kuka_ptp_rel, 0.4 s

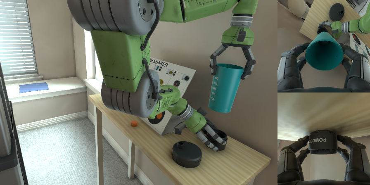R joints -29 5 4 66 104 76 158, 552 -147 30, 61 -50 -62, 64 77 0, 69, tips 18 -44 147, 18 41 146, -18 40 147, -18 -43 146. L joints -35 45 23 40 126 140 104, 566 -135 285, -1 1 -100, -54 84 2, 74, tips 19 47 147, 18 -43 147, -18 -43 147, -18 47 147. Torso joints 839. Base. Camera -41 -446 420, 55 76 -35, 82 -57 5

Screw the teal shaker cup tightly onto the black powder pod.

R: GRIP(54.3)
L: PTP_REL {A1 -1.59, A2 2.61, A3 -13.05, A4 2.59, A5 8.97, A6 -13.36, A7 31.13}
L: GRIP(59.1)
